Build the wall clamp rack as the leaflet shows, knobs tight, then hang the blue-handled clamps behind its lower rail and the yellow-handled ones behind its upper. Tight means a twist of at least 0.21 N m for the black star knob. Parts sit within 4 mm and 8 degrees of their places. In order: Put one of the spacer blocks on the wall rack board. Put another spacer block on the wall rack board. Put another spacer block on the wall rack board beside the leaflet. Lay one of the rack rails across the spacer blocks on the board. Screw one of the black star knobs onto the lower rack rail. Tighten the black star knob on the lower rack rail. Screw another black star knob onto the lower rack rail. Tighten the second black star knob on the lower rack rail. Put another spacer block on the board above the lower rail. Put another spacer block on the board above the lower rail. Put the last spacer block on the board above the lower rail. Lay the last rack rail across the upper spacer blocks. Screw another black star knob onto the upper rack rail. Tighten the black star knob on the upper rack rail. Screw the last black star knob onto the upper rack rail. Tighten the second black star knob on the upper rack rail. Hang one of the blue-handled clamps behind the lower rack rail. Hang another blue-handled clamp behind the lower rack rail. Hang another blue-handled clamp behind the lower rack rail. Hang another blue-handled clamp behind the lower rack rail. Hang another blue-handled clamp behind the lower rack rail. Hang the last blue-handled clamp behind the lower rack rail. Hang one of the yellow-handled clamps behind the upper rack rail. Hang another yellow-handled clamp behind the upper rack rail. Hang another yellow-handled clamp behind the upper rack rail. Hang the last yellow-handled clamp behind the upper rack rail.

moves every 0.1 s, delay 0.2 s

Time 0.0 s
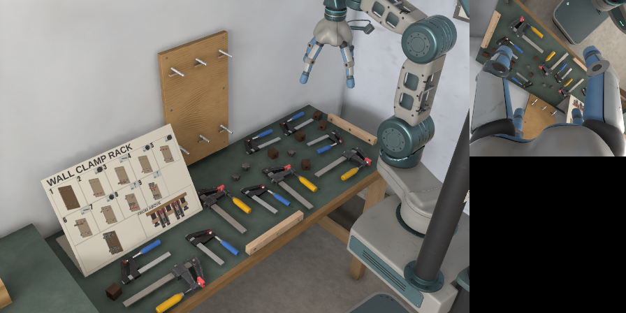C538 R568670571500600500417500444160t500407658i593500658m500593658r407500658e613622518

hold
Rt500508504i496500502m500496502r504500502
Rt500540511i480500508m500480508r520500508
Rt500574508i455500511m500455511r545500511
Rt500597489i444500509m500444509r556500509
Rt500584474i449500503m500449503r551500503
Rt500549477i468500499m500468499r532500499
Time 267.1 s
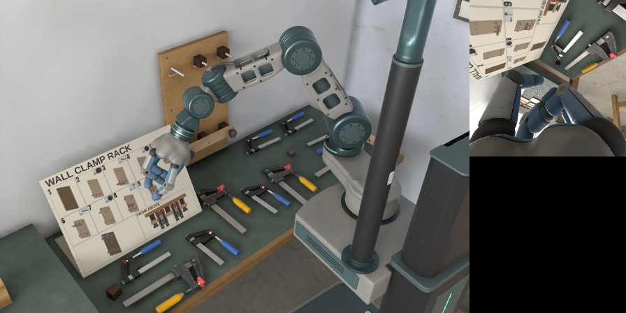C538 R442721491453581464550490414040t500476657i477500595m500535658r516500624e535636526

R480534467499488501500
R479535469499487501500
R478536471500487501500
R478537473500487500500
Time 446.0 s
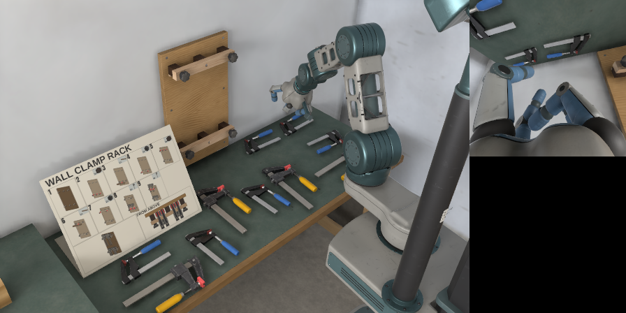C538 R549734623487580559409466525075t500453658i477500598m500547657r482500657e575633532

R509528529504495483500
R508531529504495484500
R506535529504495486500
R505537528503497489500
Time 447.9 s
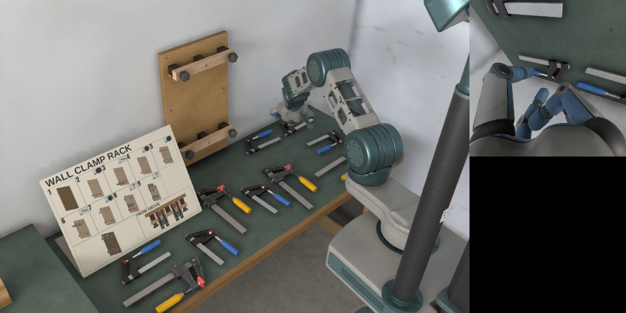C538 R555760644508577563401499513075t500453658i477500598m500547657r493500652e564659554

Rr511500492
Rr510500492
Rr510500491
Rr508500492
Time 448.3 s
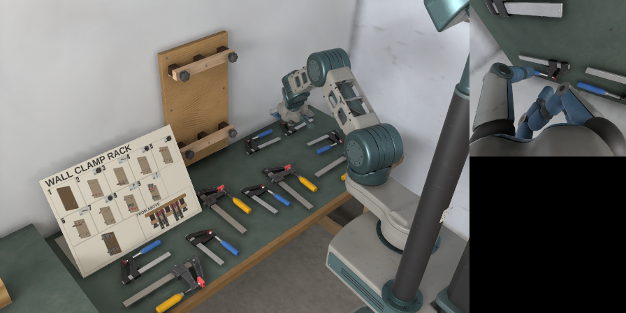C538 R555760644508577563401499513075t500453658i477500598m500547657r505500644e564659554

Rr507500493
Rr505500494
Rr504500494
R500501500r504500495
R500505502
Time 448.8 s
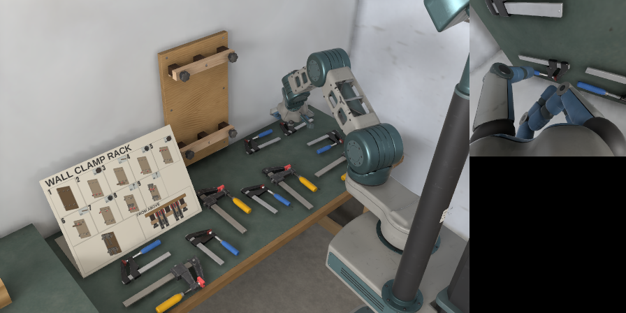C538 R555760644508577563401499513075t500453658i477500598m500547657r512500635e564659554

R500509505
R500516507
R500520508
R500523509
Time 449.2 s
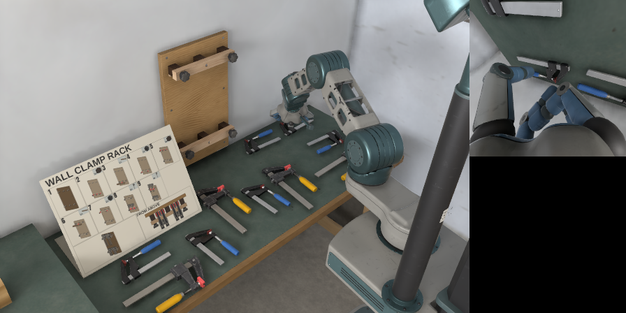C538 R555765646508577563401500513075t500453658i477500598m500547657r513500634e564663556

R501522509
R502519507
R501514504
R500507502
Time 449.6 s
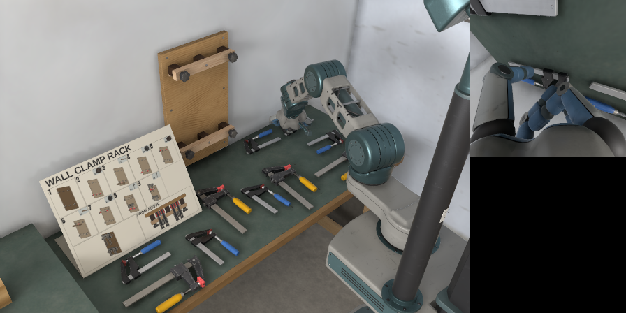C538 R556773650508577563401500513075t500453658i477500598m500547657r513500634e564673559

hold
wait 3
R500501500
R500502500
R500502500
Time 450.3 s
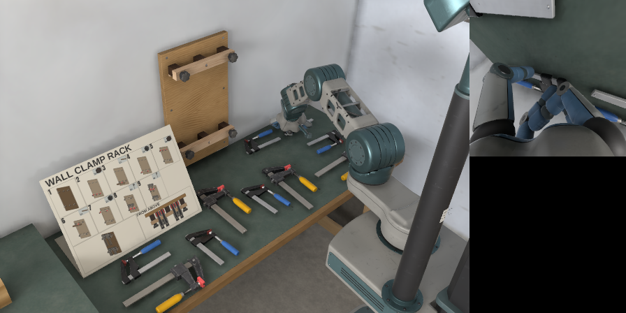C538 R556775650508577563401499513075t500453658i477500598m500547657r513500634e564674560

hold
R500501500
R501502500
R501502499
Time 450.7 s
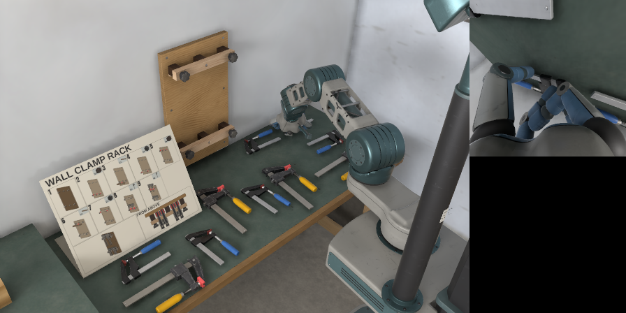C538 R556775650508577563401499513075t500453658i477500598m500547657r513500634e564675560

R500502499
R500502500
R500502500
R500502500r503500496
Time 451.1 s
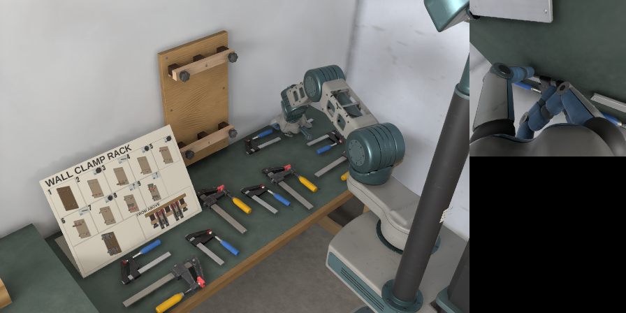C538 R556776650508577564401499513075t500453658i477500598m500547657r513500634e564676560

Rr505500494
R500500500r507500493
Rt500499500r505500496
Rr502500499
Rr501500500
Rr501500500
Rr501500499
Rt500511502m500495502r500500501
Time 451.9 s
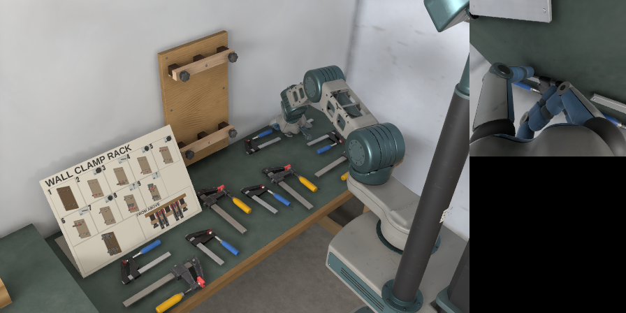C538 R556776650508577563401499513076t500452657i478500598m500547657r514500633e564676560

Rt500509503r502500498
Rt500508503m500495502r503500497
Rt500509502m500495502r502500497
Rt500511501m500495502r502500498
Rt500511500m500495502
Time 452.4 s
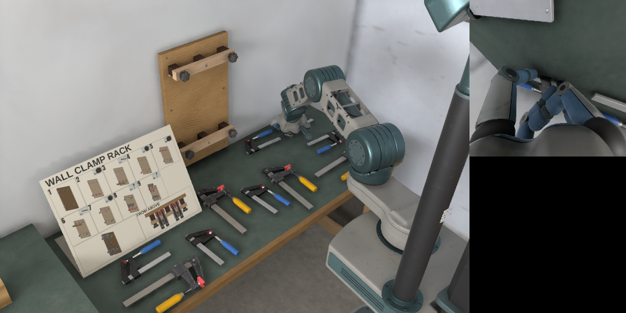C538 R556776650509577564401500513063t500461661i477500598m500543660r514500633e564675560

Rt500508499m500495502
Rm500493501
Rm500492500
Rm500493499
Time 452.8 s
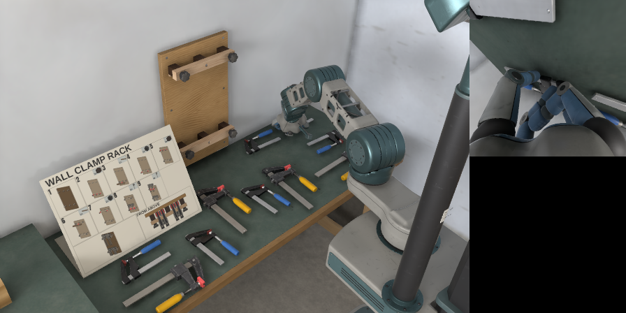C538 R556775650508577564401500513057t500466662i477500598m500542663r514500633e564675560

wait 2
R499502500
hold
R499500500m500493499
R499499500
R499497500
R500495500
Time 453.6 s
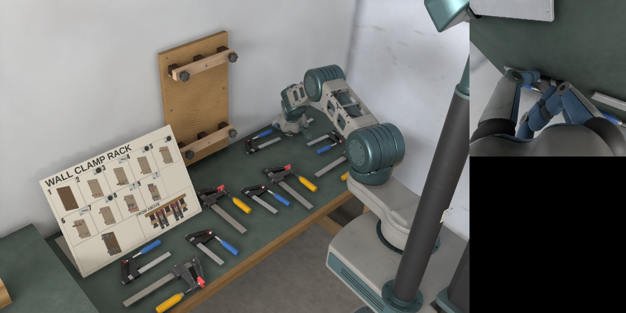C538 R556775650508577564401499513056t500466662i477500598m500542663r514500633e564675560

R500494500
R501494500t500505500
R500495500t500505500
R500496501m500498500
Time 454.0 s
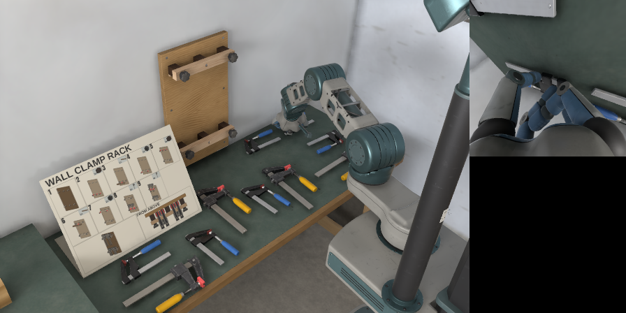C538 R556773650508577564401499513047t500471661i477500598m500537662r514500633e564673559

R500500500
hold
hold
hold
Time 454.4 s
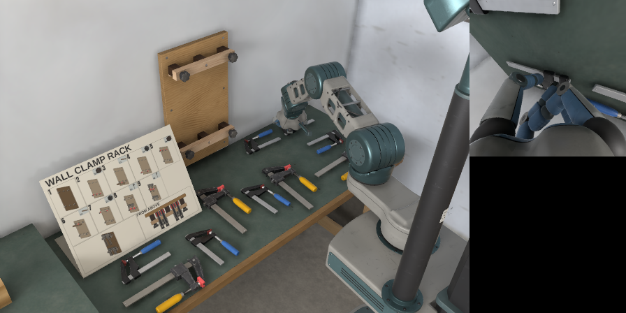C538 R556773650508577563401499513040t500475661i477500598m500534662r514500633e564673559

hold
R500494499
R500487498
R500482496498500500500
R500481495495499500500
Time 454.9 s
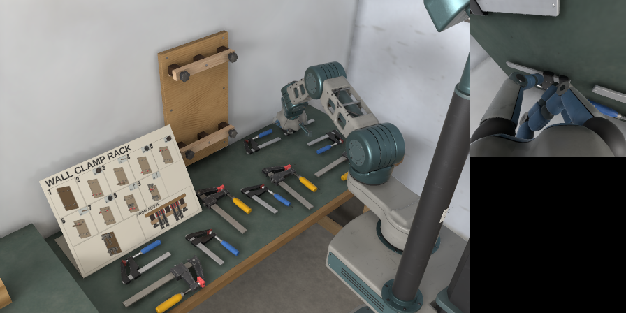C538 R556771650508577564401499513040t500475661i477500598m500534662r514500633e565670559

R500484495491498500500
R501488496488498501500
R500492496487498501500
R501493496486497501500
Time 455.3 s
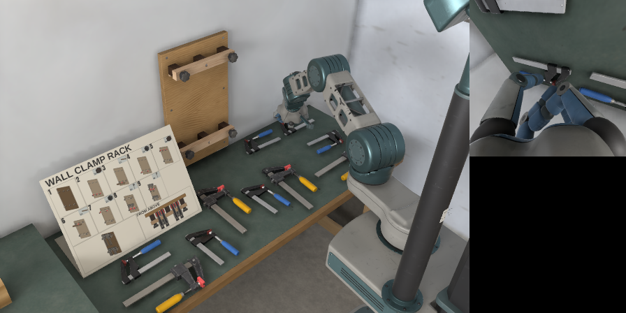C538 R556764648507582557401500511040t500475661i477500598m500534662r514500633e567664558

R500494495486497501500
R501495496486497501500
R501496496486497501500
R502498496487497501500
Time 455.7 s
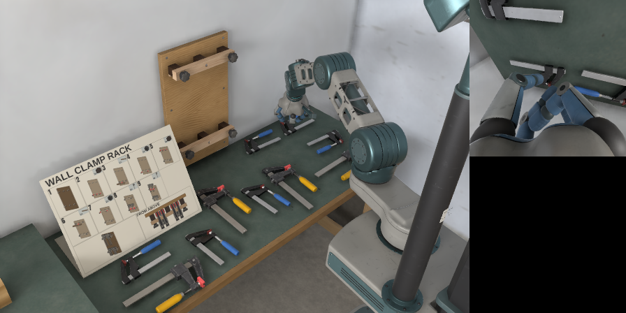C538 R556761645504592539400501508040t500475661i477500598m500534662r514500633e571666560

R502499496489498501500
R501499497492498501500
hold
hold
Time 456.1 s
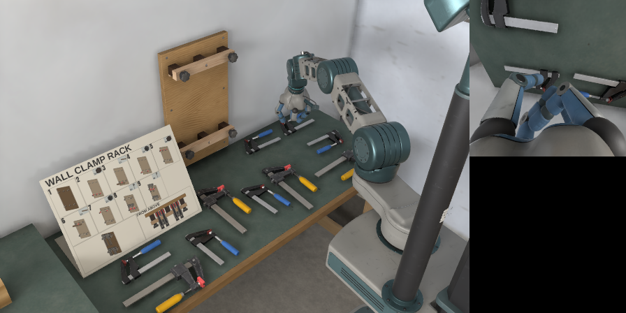C538 R556760643501597523400500504040t500475661i477500598m500534662r514500633e574672563

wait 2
Ri499500501r501500499
Rt500490502i507500524m500509501r492500509
Rt500468504i551500561m500528502r441500532
Rt500448501i606500561m500543500r393500522
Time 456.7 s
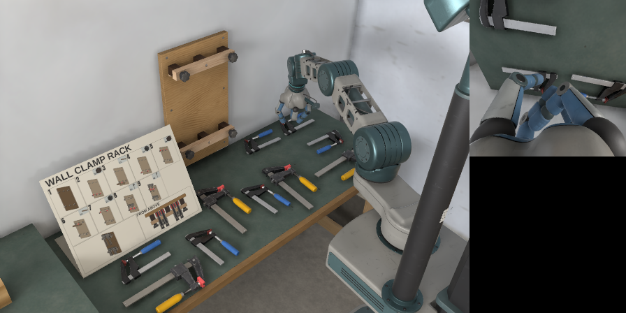C538 R556760643501598521400500503043t500474662i477500599m500535662r512500635e574673563

Rt500453498i634500537m500548495r383500493
Rt500464493i605500496m500536493r421500483
Rt500479494m500521494r462500482
Ri521500487r486500490
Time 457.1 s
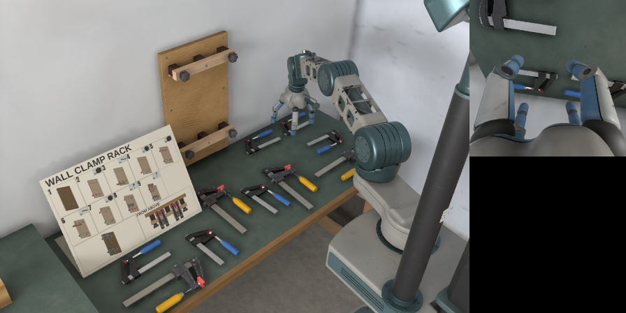C538 R556760643501598521400500503147t500418662i596500657m500584661r396500652e574673563

Rt500495498i514500490r488500490
R500500499i511500491r492500493
R501500498r495500496 B501500500
R502500498 B503500500
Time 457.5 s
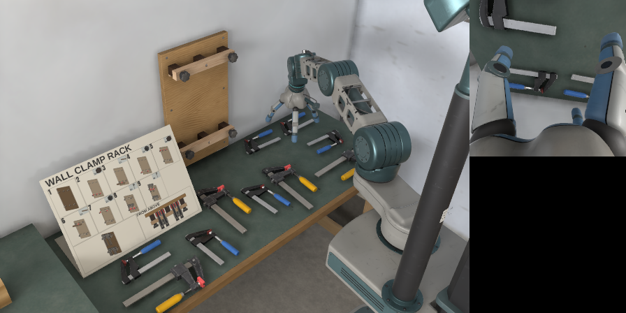C538 R556760643501598521400500503160t500407658i621500641m500593658r379500640e574673563

R503500497 B504500500
R503500495r498500499 B506500500
R505500493499500500500 B508500500
R505500493 B509500500
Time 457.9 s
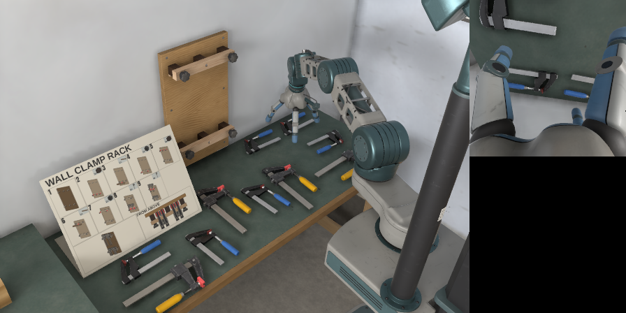C538 R556760643500598521400500503160t500407658i624500638m500593658r376500638e574670564

R507500491 B510500500
R507499489 B512500500
R508500489 B513500500
R508501489 B514500500
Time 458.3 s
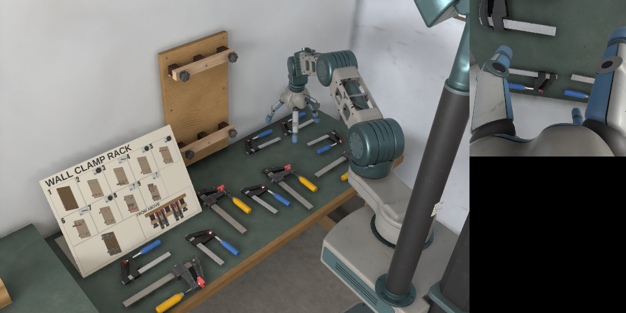C538 R556760643500598521400500503160t500407658i624500638m500593658r376500638e572665566

R509500487 B514500500
R509500487 B515500500
R509499486 B516500500
R509500487 B516500500
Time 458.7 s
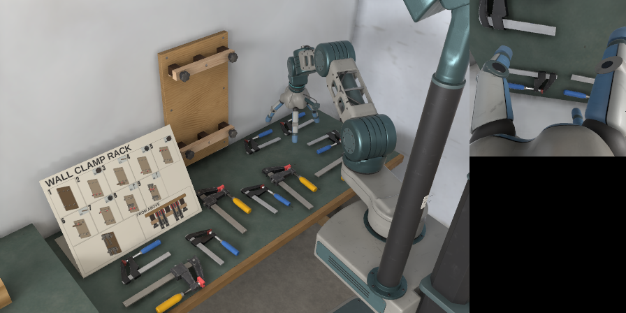C538 R556760643500598521400500503160t500407658i624500638m500593658r376500638e571659569

R509500486 B516500500
R510500486 B516500500
R510500487 B515500500
R509500488 B515500500
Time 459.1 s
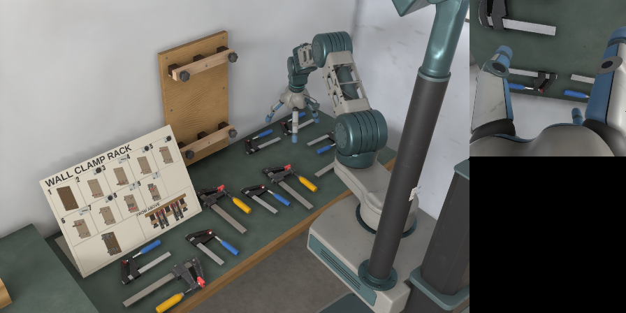C538 R556760643500598521400500503160t500407658i624500638m500593658r376500638e568653573

R509499488 B514500500
R507500489 B513500500
R507500489 B512500500
R507500490 B511500500
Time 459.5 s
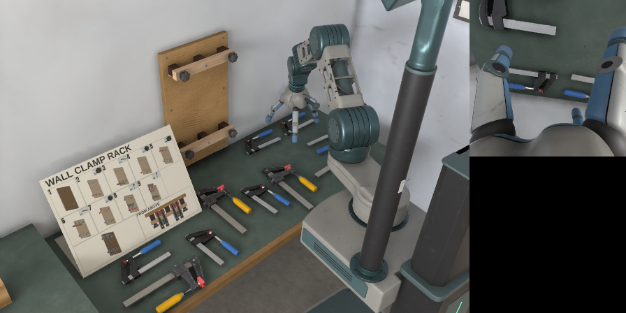C538 R556760643500598521400500503160t500407658i624500638m500593658r376500638e567649576

R506500492 B510500500
R505499494 B508500500
R504500494 B506500500
R503500496 B505500500
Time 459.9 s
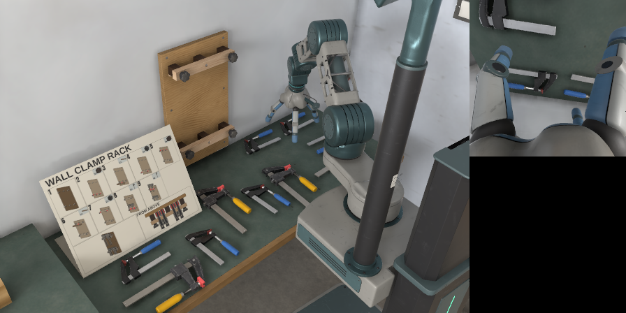C538 R556760643500598521400500503160t500407658i624500638m500593658r376500638e566647578

R502500498 B504500500
R501500499
R500499499
hold
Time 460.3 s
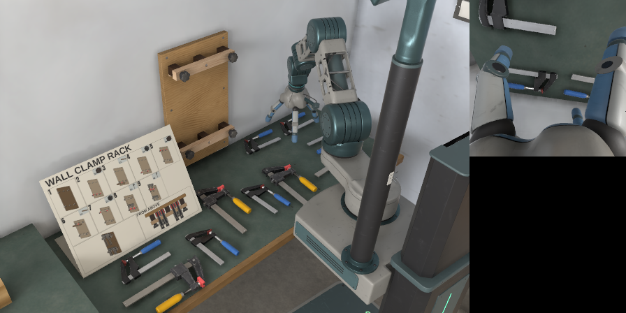C538 R556760643501598521400500503160t500407658i624500638m500593658r376500638e565646579

hold
hold
hold
R502503502499500500500t500509500m500491500
R504506504498501500500t500512500m500489500
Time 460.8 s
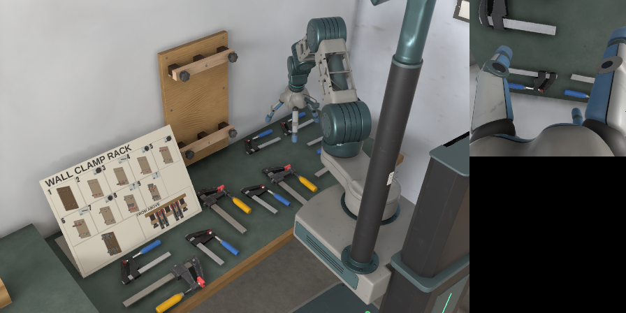C538 R556760643501598520400500503160t500407658i624500638m500593658r376500638e565646578

R506510507496502500500t500511500m500489500
R506514508495502500500t500511499m500490499
R506516510495501501500t500511500m500490500
R505517510495501501500t500511500m500490500
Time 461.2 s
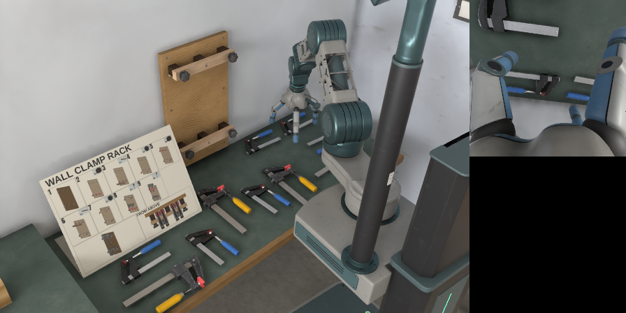C538 R558765646501599514400500505137t500423658i624500638m500579658r376500638e566651583

R504517509497501500500t500512500m500489500
R501516508499501500500t500511500m500489500
R500513506t500504500m500489500
R500509505t500504500m500496500
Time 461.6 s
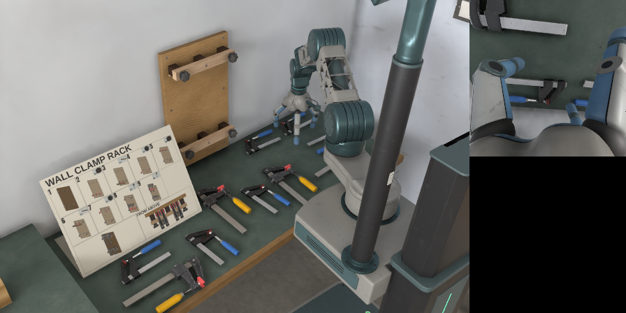C538 R560772649501600510400500507113t500436658i624500638m500568658r376500638e568660588

R500505503m500496500
Rt500503500m500497500r501500501
Rt500508499i497500502m500489499r503500503
Rt500502500i499500500m500497500r501500500
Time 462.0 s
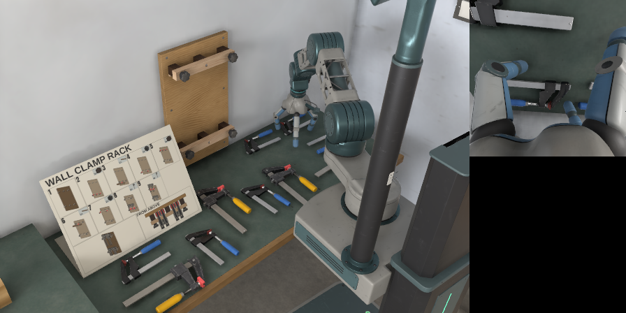C538 R560774650500599510400500507103t500439658i624500638m500562658r376500638e568662590

Rt500498500i501500499m500501500
R500501500
Rr499500499
R500502500
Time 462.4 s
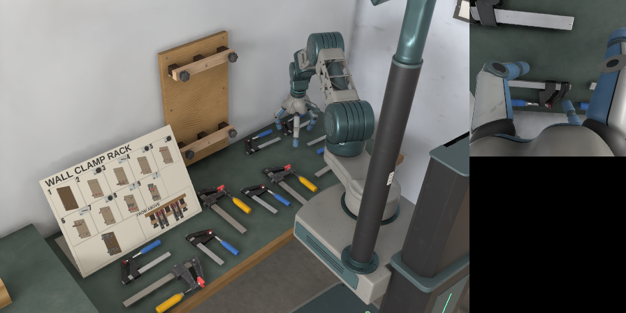C538 R560774650500599510400500507100t500440658i624500638m500559658r377500639e568662590

R500502500
R500502500
R499501500
R500501500
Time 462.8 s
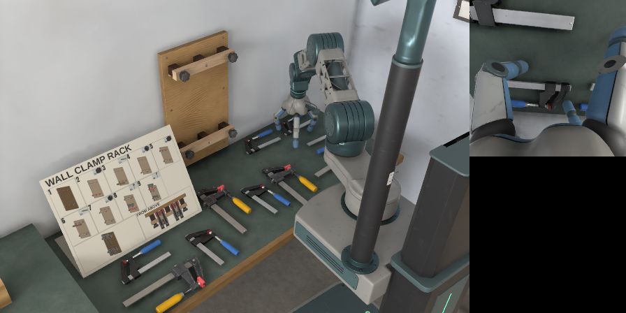C538 R560775650500599510400500507102t500439658i625500638m500560658r376500638e568663590

R500502500
hold
R500502500
hold
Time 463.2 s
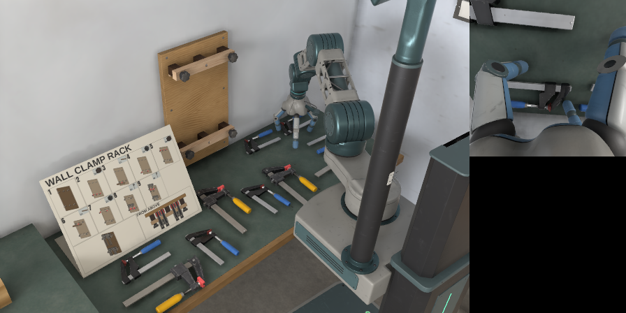C538 R560776650500599510400500507102t500439658i625500638m500560658r376500638e568663590

R500502500
R500500500
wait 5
Rt500505500m500495500
hold
Rt500505500
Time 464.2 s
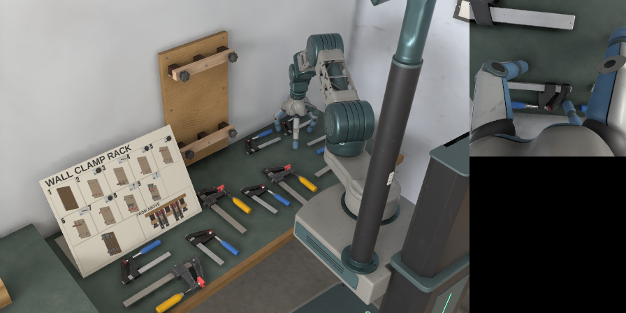C538 R560776650500599510400500507098t500441658i625500638m500558658r376500638e568663590

Rt500505500m500495500
Rt500505500m500495500
Rt500505500m500495500
Rt500505500m500500499
Rt500505500
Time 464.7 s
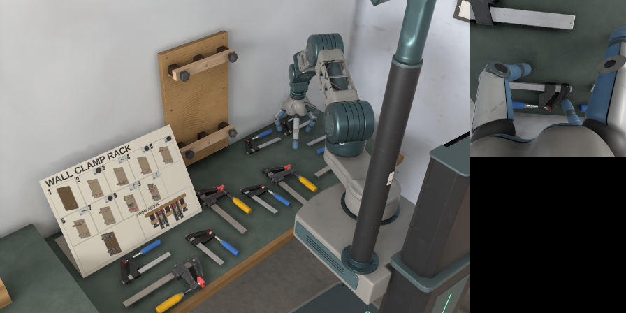C538 R560776650500599510400500507087t500448658i625500638m500554658r376500638e568663590

Rt500505500m500502500
Rt500505500
Rt500505500
Rt500505500
Rt500505500
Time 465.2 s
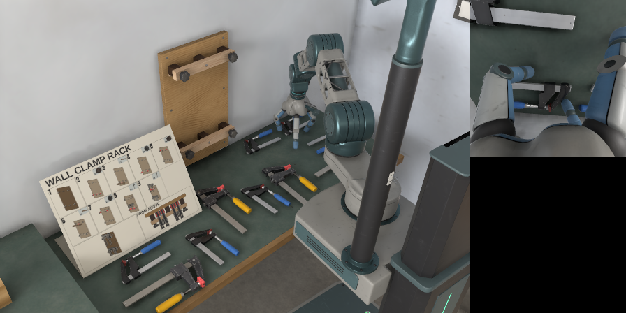C538 R560776650501599510400500507081t500455658i625500638m500556658r376500638e568663590

Rt500505500
Rt500505500
Rt500505500
Rt500505500
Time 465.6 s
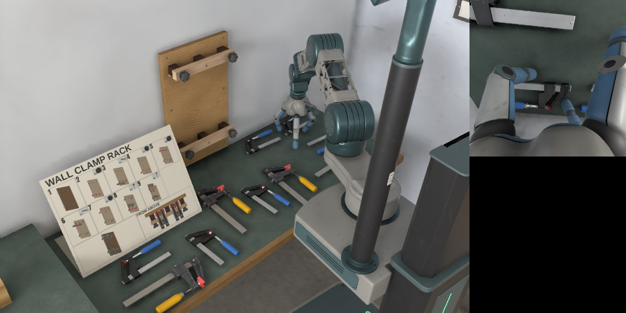C538 R560776650501599510400500507076t500461658i625500638m500556658r376500638e568663590

Rt500505500
Rt500505500
Rt500505500
Rt500505500
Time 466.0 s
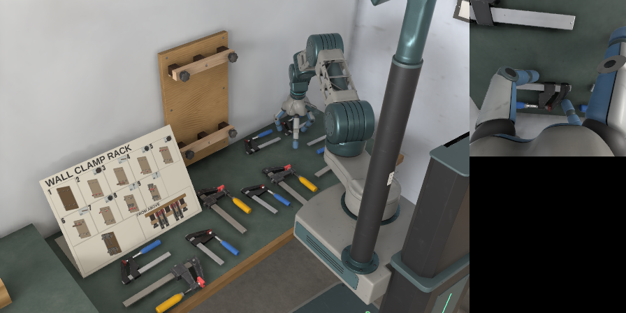C538 R560776650501599510400500507070t500466658i625500638m500556658r376500638e568663590

Rt500505500
Rt500505500
Rt500505500
Rt500505500
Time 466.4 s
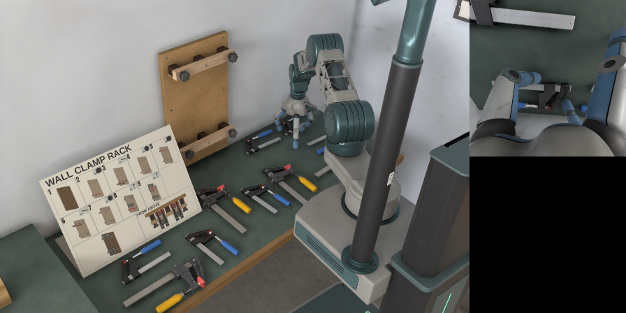C538 R560776650501599510400500507065t500472658i625500638m500556658r376500638e568663590

Rt500506500
Rt500506500
Rt500506500
Rt500506500
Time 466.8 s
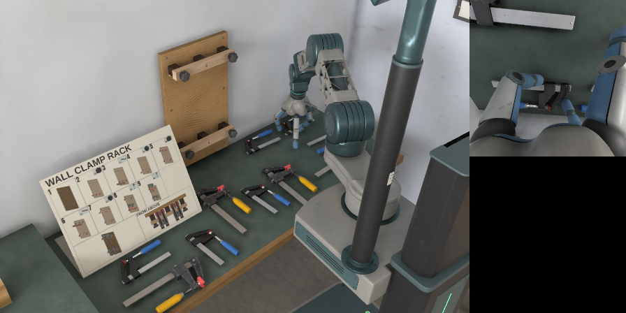C538 R560776650501599510400500507059t500478658i625500638m500556658r376500638e568663590

Rt500502499m500498499
Rt500506496i496500503m500488498r501500501
Rt500511493i493500506m500478496r505500504
Rt500514493m500475495r507500506
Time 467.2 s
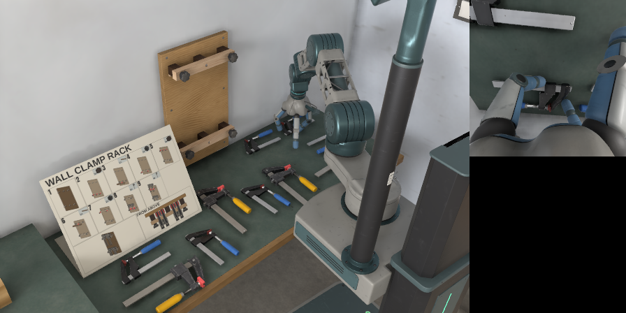C538 R560776650501599510400500507054t500481657i624500638m500555657r376500639e568663590

Ri493500505r507500506
Ri493500505m500476495r507500505
Ri493500505r507500505
Ri493500505r507500505
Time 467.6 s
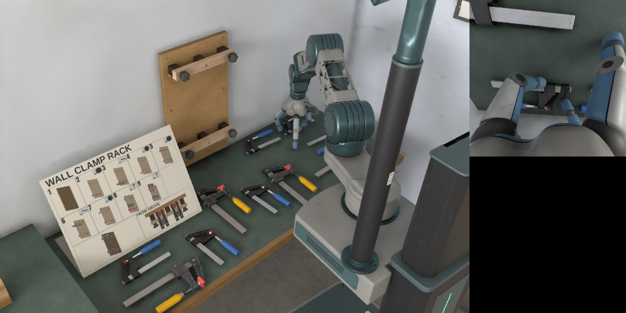C538 R560776650500599510400500507051t500482656i615500645m500553657r384500645e568663590

Ri493500505r507500505
Ri493500504r507500505
Ri493500504r506500504
R500500500i493500504r503500502
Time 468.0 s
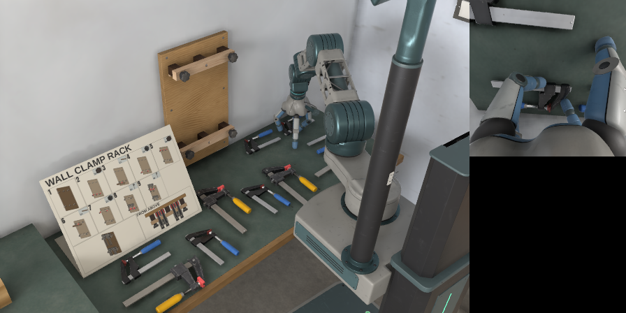C538 R560776650500599510400500507051t500482656i609500649m500553657r392500651e568663590

Ri493500504r501500500
Rt500512495i499500501r497500498
Ri509500494
Rr497500498
Rt500513494i509500494r497500498
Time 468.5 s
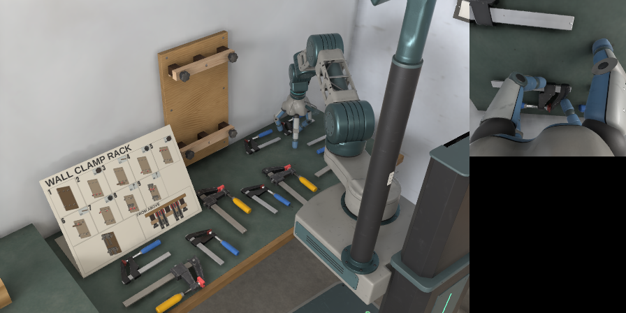C538 R560776650500600510400500507051t500482657i607500650m500552657r394500652e568664590

Ri508500494r497500498
Ri506500495r497500498
Rr497500498
Ri503500497r497500497
